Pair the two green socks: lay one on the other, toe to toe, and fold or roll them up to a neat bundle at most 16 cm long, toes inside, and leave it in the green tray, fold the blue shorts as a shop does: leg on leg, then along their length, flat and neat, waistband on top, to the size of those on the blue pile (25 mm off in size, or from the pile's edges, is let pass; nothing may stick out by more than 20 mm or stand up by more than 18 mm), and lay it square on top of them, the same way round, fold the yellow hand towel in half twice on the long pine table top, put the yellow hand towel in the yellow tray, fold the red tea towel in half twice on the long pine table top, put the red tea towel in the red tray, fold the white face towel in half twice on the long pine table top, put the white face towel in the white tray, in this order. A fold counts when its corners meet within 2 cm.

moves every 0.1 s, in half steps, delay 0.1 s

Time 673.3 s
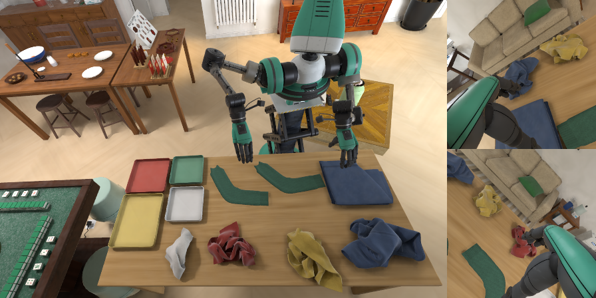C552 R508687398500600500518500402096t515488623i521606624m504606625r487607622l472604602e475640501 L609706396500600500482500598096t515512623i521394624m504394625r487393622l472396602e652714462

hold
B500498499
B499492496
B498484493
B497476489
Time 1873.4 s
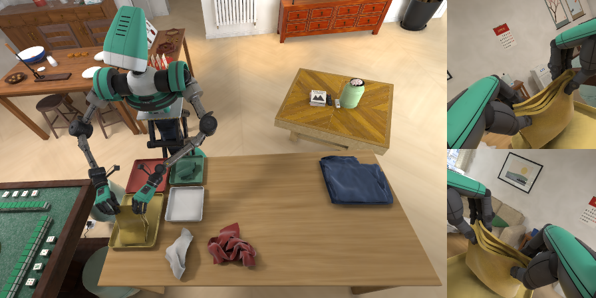C552 R349740357538579453525442423006t516530625i519552626m503551626r488546621l472549609e276706467 L373740357460579453527559576007t516466626i521444627m504446627r487452622l472451609e461703453

R498530529498500501500 L500530530497500499500
R500528528496500501500 L500530530497500499500
R500530528 L502530529
R502532527 L502534529498500501500
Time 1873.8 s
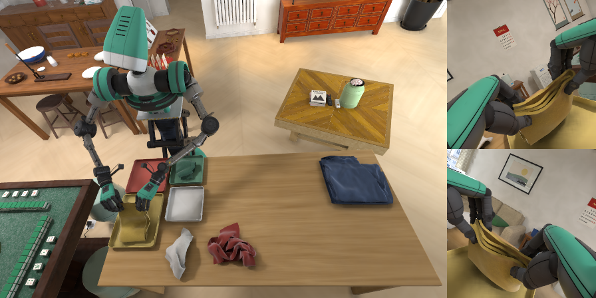C552 R349746363538578451525440424006t516530625i519552626m503551626r488546621l472549609e276713473 L373747363460578452528560575007t516466626i521444627m504446627r487452622l472451609e462710458

R502532527497500499500 L502532527
R499532526 L501532525498500501500
R498532524 L500532523
R500530522 L501530521
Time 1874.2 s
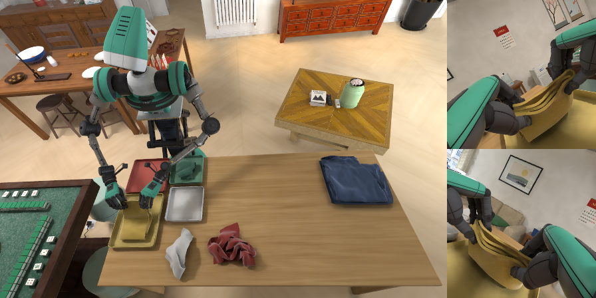C552 R349753368538578450525439425006t516531625i519552626m503551626r488546621l472549609e277719480 L373753369460577451527561574006t516466626i521444627m504446627r487452622l472451609e463716464

R499528520 L503528518
R501526519 L502528516
R500526517 L500528517e497514514
R499522513 L500522513
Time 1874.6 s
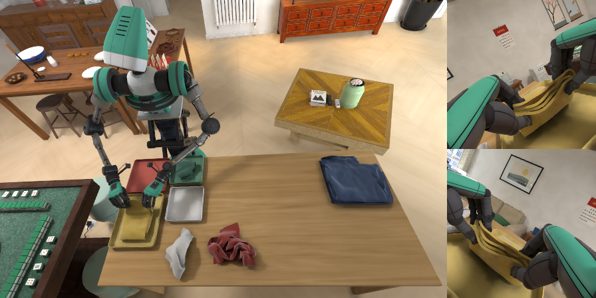C552 R349759373538578450525439425006t516531625i519552626m503551626r488546621l472549609e279722484 L373760373460577451527561574006t516466626i521444627m504446627r487452622l472451609e462721469

R500518511 L501518508
R500512506 L500512506
R500508504 L501506504
L501502502
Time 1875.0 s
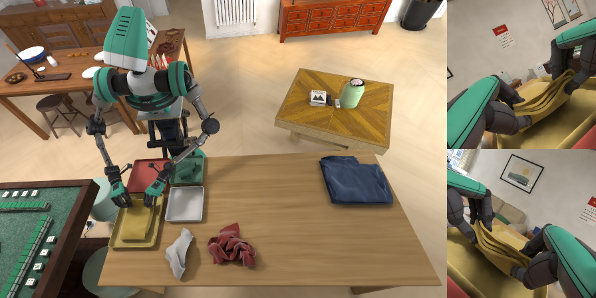C552 R349763375538578450525439425006t516531625i519552626m503551626r487546621l472549609e280725487 L373763375460577451527561574006t516466626i521444627m504446627r487452622l472451609e461723471

hold
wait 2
R499502498 L500500500
R499504498498500501500 L500502500497500499500
R499506498496500500500 L499506498496500500500
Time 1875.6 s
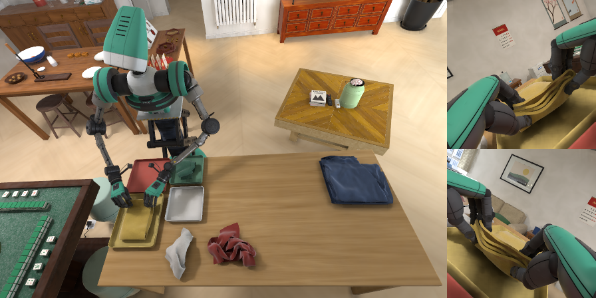C552 R349763375538578450525439425006t516530625i519552626m503551626r487546621l472549609e280725487 L373764375460577451527561574006t516466626i521444627m504446627r487452622l472451609e461723472

R500510500494500500500 L499508498494500500500
R499512498492500501500 L499512498492500501500
R499516498491500499500 L501514497489500500500t501476492i499515495m500509496
R499516498491500499500 L501514497489500500500t501478493i499514495m500508496
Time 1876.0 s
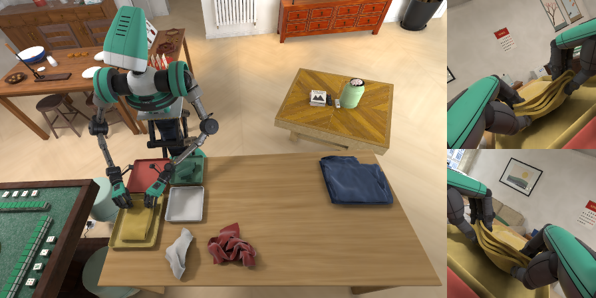C552 R349765374538575447526436428006t517531625i519552626m503551626r487546621l472549609e283727488 L373765374460575448527564572006t516466626i521444627m504446627r487452622l472451609e458727475

R499514498494500500500 L501514497t501476492i499515495m501509496
R499510498496500501500 L502510499496500500500t501473490i499517494m501510495
R499508498498500501500 L502506499t501475491i499515494m501509495
Lt501473490i499516494m501510495
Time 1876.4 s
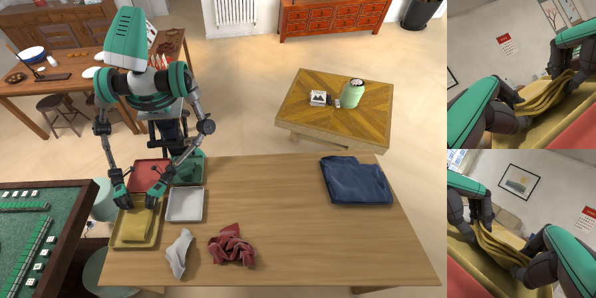C552 R349767374538573443526432431006t517531625i519552626m503551626r487547621l472549609e286730490 L373768374460572444528568568007t516467626i521444627m504446628r487453622l472451609e452732480

R498504501500502500500 Lt502471489i498517493m501511495
Lt502469488i498519493
hold
Rt501527491
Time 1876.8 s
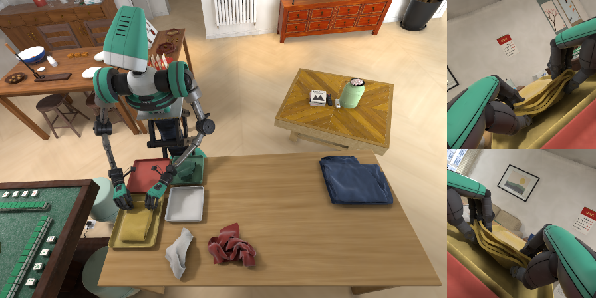C552 R349768374538572442525432432006t517531625i519552626m503551626r487547621l472549609e287731491 L373768374460572443528568567007t516466626i522444627m503446628r487453622l472451609e451733481

Rt500519494i502491496m501499497r500504500l499505501 Lt501479492i498511495m502504496r499494500l499495501
R499502498t499504498i502509501m501511500r499516501l498516501 Lt499497497i499496498m502492498r500487500l499486501
Rt498493499i502517499m501517499r498525502l500522500 Lt499510498i499486498m502489497r500478500l500478501
Rt498491500i500519500m501514499r500520500 Lt499513499i500483499m501484499l501483500
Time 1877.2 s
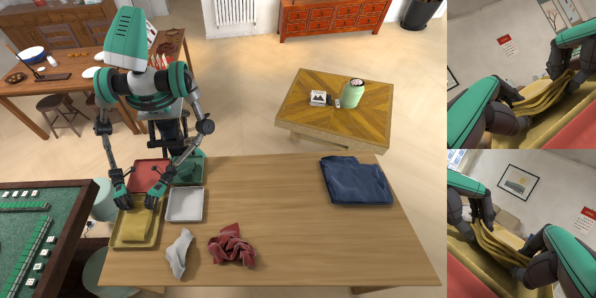C552 R349768374538572442525432431011t517530625i521555627m504558626r487555622l471558610e287731491 L373768374460572443528568568011t516466625i521440627m504441626r487444622l471442610e451733481

Rt498490500i500519497m501514499r502513499 Lt499514500i500487499m500486499l501491499
Rt499493500i500509498m500506500r502504499l501505499 L498498501t499510500i500495500m500493500r500495499l501495499
Rt499494500i500501499r501501500 Lt499509500i500501500
Rm500499500l500502500 Li500503500m500502500
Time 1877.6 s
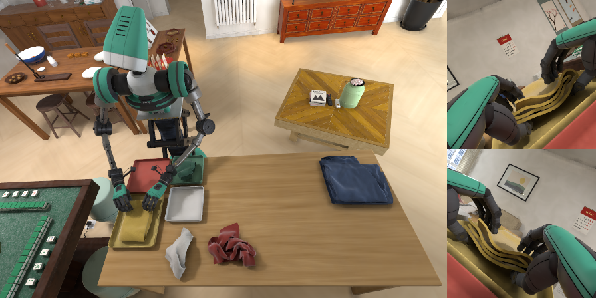C552 R349768374538572442525432431034t515524624i521574625m504573625r488573622l472573609e287730490 L373768373460572443527568567034t515475624i521426625m504427625r487429622l472428610e451733481

R500500500t499495501m500499500 L500500500t499508501
R500498500t499494501 L500498500
R500496500 L500496500t499508501
R500496500
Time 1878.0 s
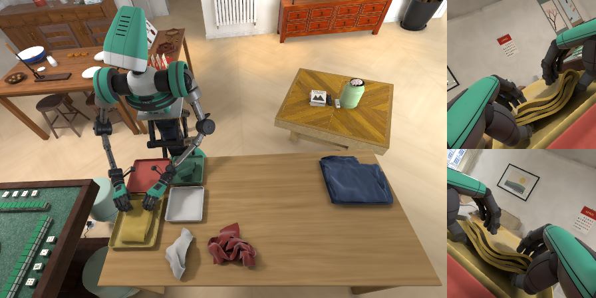C552 R349767374538572442525432431034t515523624i521572625m504572625r488572622l472574609e287730490 L373767373460572443527568568035t515478624i521429625m504429625r487428621l472427609e452732480

R500496500 L499498503
R499496503 L500498506t499504501
R499498509 L502498510
R499498513 L501498515
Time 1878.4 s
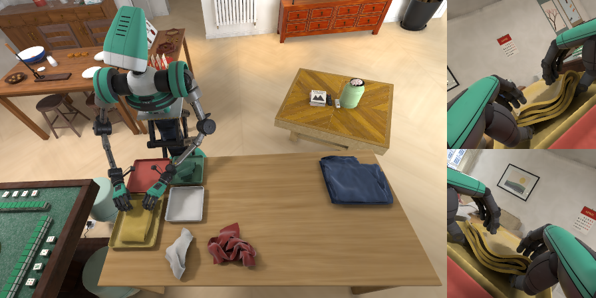C552 R349767374538572442525432431037t515520624i521572625m504572625r488572622l472574609e287730491 L373767374460572443528568568037t515481624i521429625m504429625r487428621l472427609e453732480

R499498515t500500501 L502498516t500502501
R497498516 L502498516t500501501
R499496515t500501500 L501498515t500500501
R499496515t500502499 L501496515t500499500
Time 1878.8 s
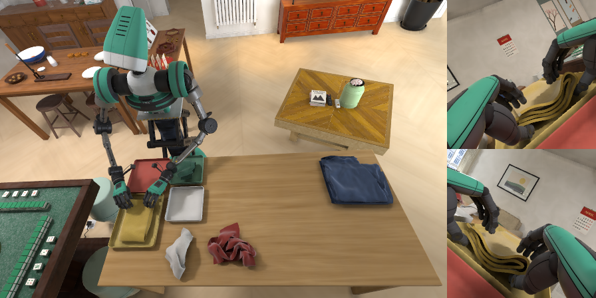C552 R348766377538572442525432431037t514519625i521572625m504572625r488572622l472574609e286731494 L374766377460572443528568568038t514481625i521429625m504429625r487428621l472427609e455732482

R498494518t501503499 L502494516
R498494518 L503492518t500498499
R499492515 L502490516t500498499
R497488514502500499500 L501488515503500501500
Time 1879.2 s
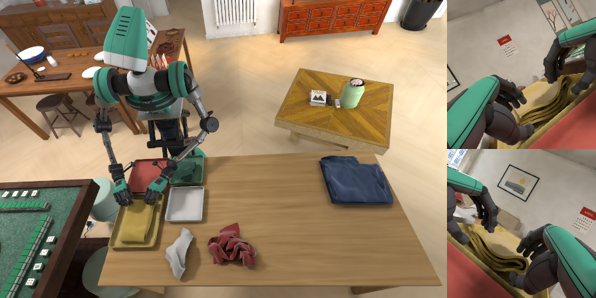C552 R348765381538572442525432431035t515522624i521572625m504572625r488572622l472574609e285731497 L374765381460572443528568568036t515480625i521429625m504429625r487428621l472427609e458732484

R497482514508500499500 L502480512509500501500t500499500
R496474512513500500500 L502474512513500500500
R497466510515498501500 L504470511515500499500
R495466510515498501500 L505466509515500499500
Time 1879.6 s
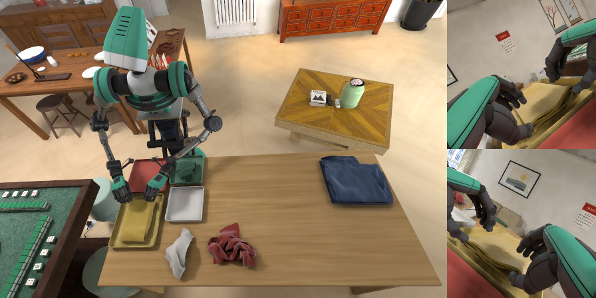C552 R347761384538576447525436427034t515522624i521572625m504572625r488572622l472574609e280728498 L375761384460576448527564572035t515478625i521429625m504429625r487428621l472426609e464727481

R495462508513500500500e458460479 L507460506513500500500e534454466
R494460507511500500500 L508458504511500500500
R491456505508500499500 L510456503509500501500
R491454503506500500500 L508454504506502500500
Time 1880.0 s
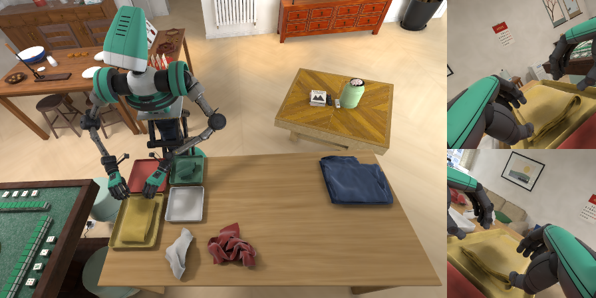C552 R346753386538580454525443422034t515522624i521572625m504572625r488572622l472574609e271720494 L376753385460580454527557577035t515478625i521429625m504429625r487428621l472426609e471718474

R490456502504500500500 L507458502504502500500
R492462501504500500500 L506462500504500500500
R494474500 L506474500
R496482500 L504482500
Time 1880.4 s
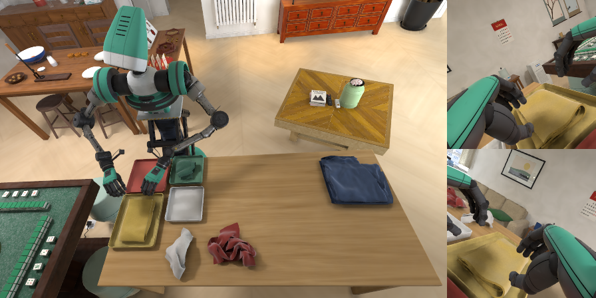C552 R344744386538582457525446420034t515522624i521572625m504572625r488572622l472574609e266713492 L378744386460581458527555579035t515478625i521429625m504429625r487428621l472426609e475712471

hold
hold
hold
R494498500501500502500 L497502499501498497500t500505500i500495500m500495500r500495500l500495500
R484496502500502504500 L495506498504494494500
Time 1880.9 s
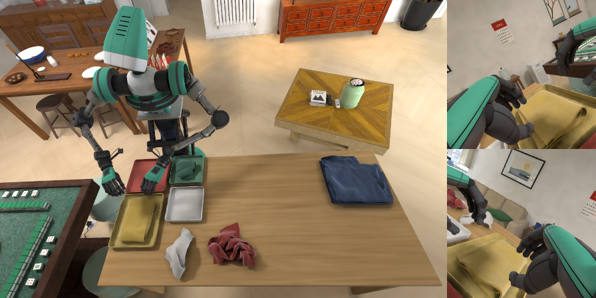C552 R344743386538582457525446420034t515522624i521572625m504572625r488572622l472574609e265712491 L378743386460581458527555579035t515478625i521429625m504429625r487428621l472426609e476711471

R470494505498504507500 L489510493507486489500
R458492507500504511500 L483514489508480486500e464508471
R445492508499506515500 L478520487510476481500
R440490505497508516500 L477526483513474478500
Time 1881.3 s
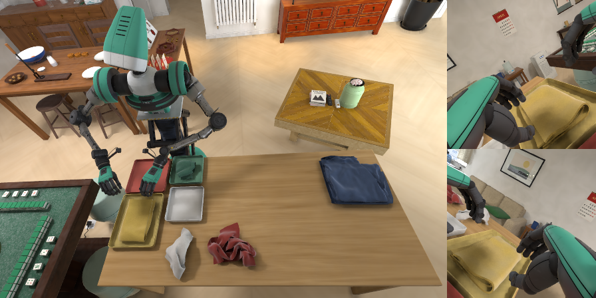C552 R338742387533584456526447419034t515522624i521572625m504572625r488572622l472574609e262708493 L377746384470586458523549584044t515483625i521424625m504424625r487423621l472422609e471712467

R443492508499506515500 L477528485514474480500
R450492508499506513500 L481528488511478483500
R462494506498506511500 L486526490510482486500
R474496503499504509500 L489528493507486489500
